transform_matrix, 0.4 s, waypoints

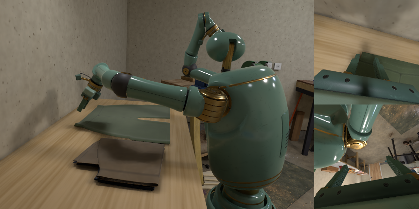R 224 -260 1209, -65 -22 -73, 40 -91 -9, 110. L 763 266 901, 43 25 -87, 50 -87 0, 40. Base. Camera -102 980 1231, 50 -83 -27, -85 -53 6
right matrix: 0.645 0.403 -0.650 0.224 0.348 -0.911 -0.219 -0.260 -0.680 -0.085 -0.728 1.209; gripper: 0.110
left matrix: 0.751 0.500 0.431 0.763 0.433 -0.866 0.251 0.266 0.499 -0.002 -0.867 0.901; gripper: 0.040
base: 0.000 0.000 0.000

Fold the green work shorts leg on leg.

right matrix: 0.717 0.120 -0.687 0.249 0.196 -0.980 0.032 -0.072 -0.669 -0.158 -0.726 1.157
